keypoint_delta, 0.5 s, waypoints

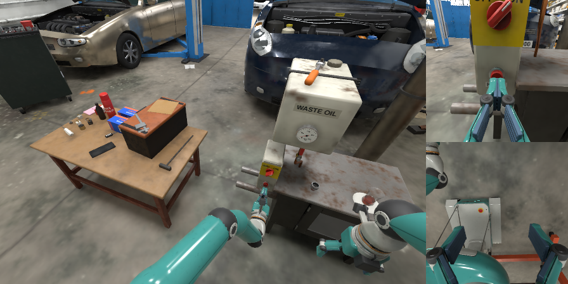R 339 560 155, 0 100 0, 93 0 -37, 96. L 252 784 515, 37 0 93, 93 0 -37, 0. Camera 1344, 0 67 75, 100 0 0

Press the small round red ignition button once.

L504500509504500499496500502
